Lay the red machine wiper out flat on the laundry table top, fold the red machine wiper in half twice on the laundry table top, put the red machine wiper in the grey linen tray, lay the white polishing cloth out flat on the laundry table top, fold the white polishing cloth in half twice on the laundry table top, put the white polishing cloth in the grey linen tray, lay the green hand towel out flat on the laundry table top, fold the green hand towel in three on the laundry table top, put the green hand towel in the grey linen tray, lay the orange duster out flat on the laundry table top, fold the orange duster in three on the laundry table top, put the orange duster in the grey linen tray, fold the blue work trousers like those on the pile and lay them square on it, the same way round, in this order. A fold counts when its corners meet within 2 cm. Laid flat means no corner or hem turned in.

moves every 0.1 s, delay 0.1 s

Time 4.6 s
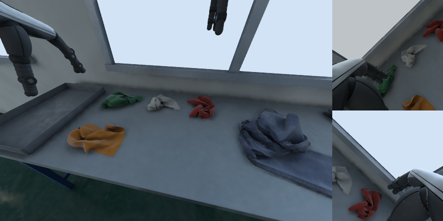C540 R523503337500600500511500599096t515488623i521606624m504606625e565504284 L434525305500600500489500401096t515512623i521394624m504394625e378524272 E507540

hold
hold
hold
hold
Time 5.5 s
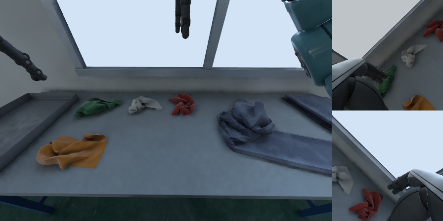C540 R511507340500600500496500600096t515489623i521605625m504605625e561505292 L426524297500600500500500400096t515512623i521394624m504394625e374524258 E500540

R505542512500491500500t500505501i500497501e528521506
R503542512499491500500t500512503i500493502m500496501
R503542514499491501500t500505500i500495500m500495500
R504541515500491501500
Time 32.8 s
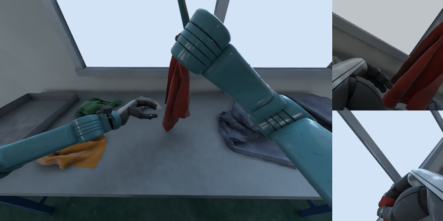C540 R511512355451517585587500550000t516542623i521554625m505554625e570548300 L489571335596527511511500401039t516477624i521426625m504422625e383567268 E500540

L523504504t499506501i500498501m500502501e518511513
L520505503i500498500e517511510
L519505503m500499500e517511509
L520505503500500500500t500502500
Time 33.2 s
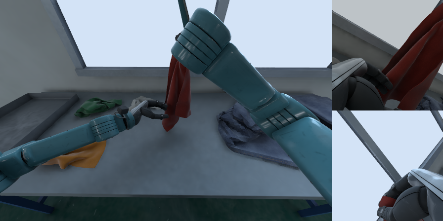C540 R511512355451517585587500550000t516542623i521554625m505554625e570547300 L499573337596526509509500400042t515482625i521425625m504424626e391572274 E500540

L520505503
L521505503
L519505503
L512503502
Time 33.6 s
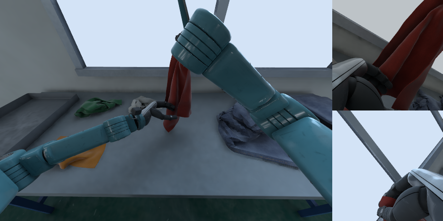C540 R511512355451517585587500550000t516542623i521554625m505554625e570547300 L509576338596526509509500400044t515482625i521424625m504424625e401577279 E500540

L504501500
hold
hold
hold
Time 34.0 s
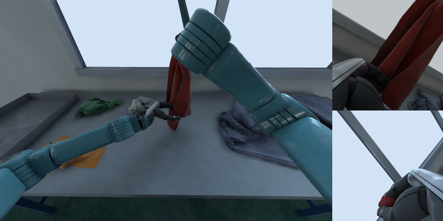C540 R511512355451517585587500550000t516542623i521554625m505554625e570547300 L510576338596526509509500400044t515482625i521424625m504424625e402578279 E500540

hold
hold
hold
hold
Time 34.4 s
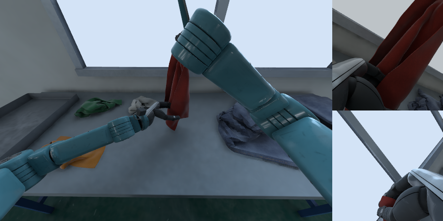C540 R511512355451517585587500550000t516542623i521554625m505554625e570547300 L510576338596526509509500400044t515482625i521424625m504424625e402578279 E500540

hold
hold
hold
hold
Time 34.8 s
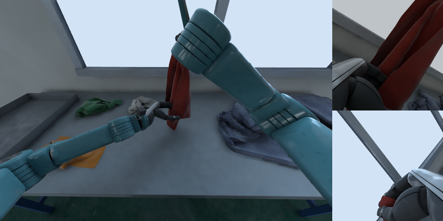C540 R511512355451517585587500550000t516542623i521554625m505554625e570547300 L510576338596526509509500400044t515482625i521424625m504424625e401578279 E500540

hold
hold
hold
hold
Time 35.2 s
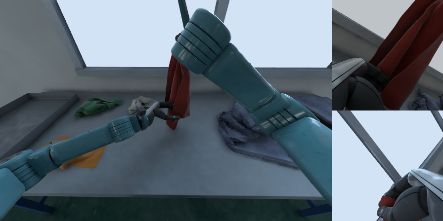C540 R511512355451517585587500550000t516542623i521554625m505554625e570547300 L510576338596526509509500400044t515482625i521424625m504424625e401578279 E500540

hold
hold
hold
hold
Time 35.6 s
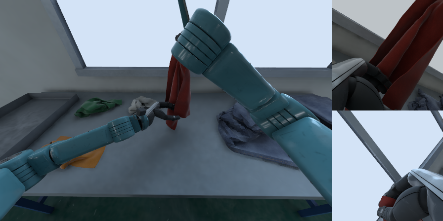C540 R511512355451517585587500550000t516542623i521554625m505554625e570547300 L510576338596526509509500400044t515482625i521424625m504424625e401578279 E500540

hold
hold
hold
hold
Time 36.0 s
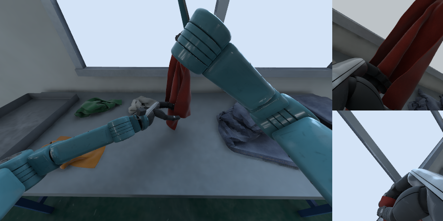C540 R511512355451517585587500550000t516542623i521554625m505554625e570547300 L510576338596526509509500400044t515482625i521424625m504424625e401578279 E500540

hold
hold
hold
hold
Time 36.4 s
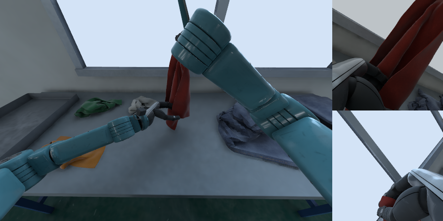C540 R511512355451517585587500550000t516542623i521554625m505554625e570547300 L510576338596526509509500400044t515482625i521424625m504424625e401578279 E500540

hold
hold
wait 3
Lt500496500i500503500m500503500
Lt500494500i500505500m500505500
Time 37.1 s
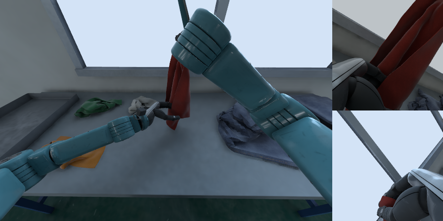C540 R511512355451517585587500550000t516542623i521554625m505554625e570547300 L510576338596526509509500400042t515482625i521425625m504424625e401578279 E500540

Lm500505500
Lt500495500i500504500m500505500
Lt500496500i500504500m500505500
Lt500496500i500504500m500505500
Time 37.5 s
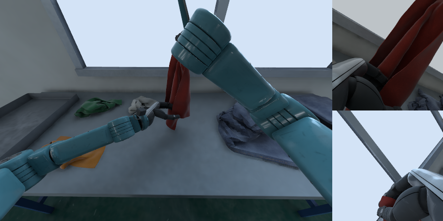C540 R511512355451517585587500550000t516542623i521554625m505554625e570547300 L510576338596526509509500400029t515475625i521431625m504431625e401578279 E500540

Lt500495500i500504500m500505500
Lt500495500i500504500m500505500
Lt500495500i500504500m500505500
Lt500495500i500505500m500505500
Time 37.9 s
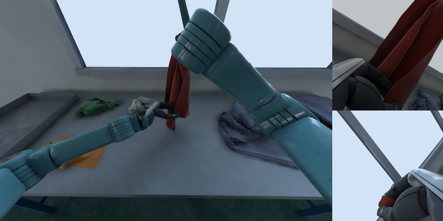C540 R511512355451517585587500550000t516542623i521554625m505554625e570547300 L510576338596526509509500400020t515470625i521435625m504437625e401578279 E500540

Lt500495500i500505500m500505500
Lt500495500i500505500m500505500
Lt500495500i500505500m500505500
Lt500495500i500505500m500505500
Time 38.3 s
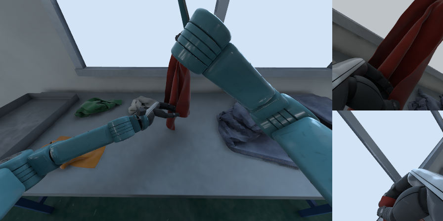C540 R511512355451517585587500550000t516542623i521554625m505554625e570547300 L510576338596526509509500400008t516464625i521441625m504443625e401578279 E500540

Lt500495500i500505500m500505500
Lt500495500i500505500m500505500
Lt499494500i500505500m500505500
Lt499494499i500506499m500506499
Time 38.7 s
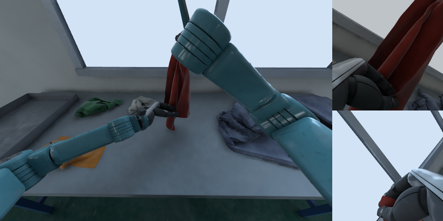C540 R511512355451517585587500550000t516542623i521554625m505554625e570547300 L510576338596526509509500400000t516460625i521446626m504448626e401578279 E500540

Lt500493499i500507498m500505499
Lt501485495i499510497m500506497
Lt502474489i498516493m501509495
Lt503465484i497522490m501513493
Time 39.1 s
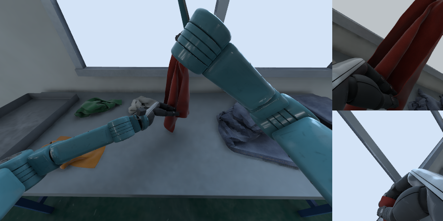C540 R511512355451517585587500550000t516542623i521554625m505554625e570547300 L510576338596526509509500400000t515459626i521449626m504450626e401578279 E500540

hold
Lt504466485
hold
hold
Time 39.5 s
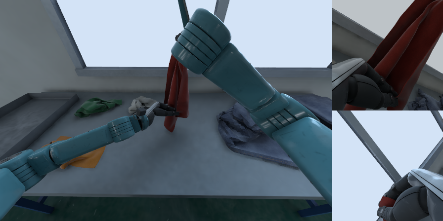C540 R511512355451517585587500550000t516542623i521554625m505554625e570547300 L510576338596526509509500400000t515458626i522451625m505451626e401578279 E500540

Lt503466485i497520490
hold
hold
hold
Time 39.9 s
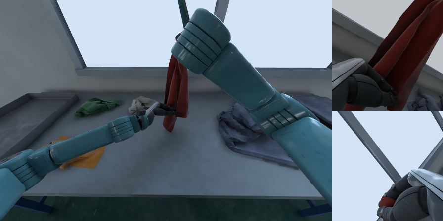C540 R511512355451517585587500550000t516542623i521554625m505554625e570547300 L510576338596526509509500400000t515457626i521450626m505451626e401578279 E500540

hold
hold
R501500500499499500500 L498499501
R506502502499493499500 L489493502500502502500
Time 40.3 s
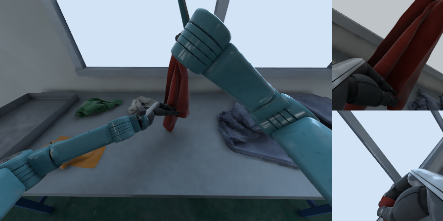C540 R511512355450517585586500551000t516542623i521554625m505554625e571547300 L509576338596526509509500400000t515457625i521450626m505451626e401577279 E500540

R511504503498487499500 L479487504500504504500
R515506503498484499500 L475483505500505505500
R514506502499483498500 L474483504500505505500
R514506503499483498500 L474482504500505505500
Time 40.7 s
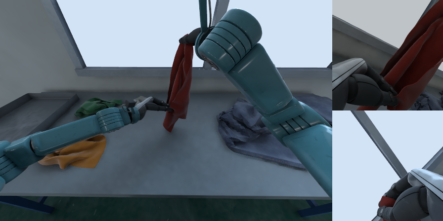C540 R515514356436520574576500565000t516542623i521554625m505554625e579551298 L501571340595531504504501400000t515456625i521450626m505451626e394568279 E500540

R513505504498483498500e532507486 L475482505500505505500e480451497
R513505504498483498500t500511496i499491497m500496498e531505486 L475481505500505505500e483448496
R514505503498483498500e528505485 L474482505499505505500e486448493
R514506503498484499500t501514494i499489495m500494497e524505486 L475483505499505505500e490455492
